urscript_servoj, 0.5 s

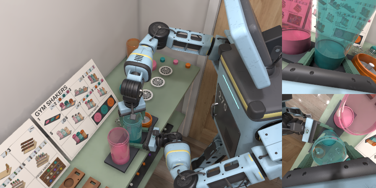R joints 106 24 -104 92 -83 79 144, 467 -95 170, 0 0 -100, 98 22 0, 88. L joints 67 6 -114 90 -27 -72 -69, 462 -93 32, 90 -37 -22, -38 -93 0, 82. Torso joints 514. Base. Camera 500 602 1106, -7 -67 -74, -99 11 0
servoj([1.8527, 0.4175, -1.8141, 1.6128, -1.4544, 1.3827, 2.5197]) # right
rq_move(50) # right
servoj([1.1769, 0.1077, -1.9864, 1.5766, -0.4728, -1.2552, -1.2095]) # left
rq_move(64) # left
set_torso([0.514])
set_base([0.000, 0.000, 0.0000])

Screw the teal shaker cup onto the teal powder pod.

servoj([1.8514, 0.4180, -1.8256, 1.6086, -1.4480, 1.3666, 2.8821]) # right
rq_move(70) # right
servoj([1.1729, 0.0902, -1.9889, 1.5666, -0.4552, -1.2929, -1.2067]) # left
rq_move(88) # left
set_base([0.000, 0.000, 0.0001])
